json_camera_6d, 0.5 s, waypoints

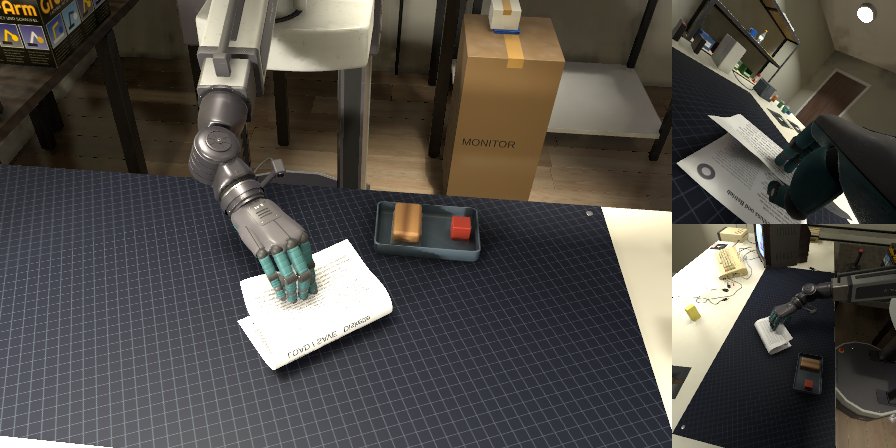R -49 87 910, 29 91 31, 55 11 -83, 19, tips 15 30 122, 21 65 123, 4 65 123, -13 65 119, -28 67 108. Camera 725, 0 -75 -67
{"arm": {"position": [-0.049, 0.087, 0.910], "rotation": [0.785, -0.410, 0.465, 0.548, 0.111, -0.829], "gripper": 0.019, "thumb": [0.015, 0.030, 0.122], "index": [0.021, 0.065, 0.123], "middle": [0.004, 0.065, 0.123], "ring": [-0.013, 0.065, 0.119], "little": [-0.028, 0.067, 0.108]}}

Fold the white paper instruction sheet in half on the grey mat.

{"arm": {"position": [-0.049, 0.087, 0.910], "rotation": [0.785, -0.409, 0.465, 0.548, 0.110, -0.829], "gripper": 0.043, "thumb": [0.011, 0.007, 0.123], "index": [0.021, 0.065, 0.123], "middle": [0.004, 0.065, 0.123], "ring": [-0.013, 0.065, 0.119], "little": [-0.027, 0.068, 0.107]}}
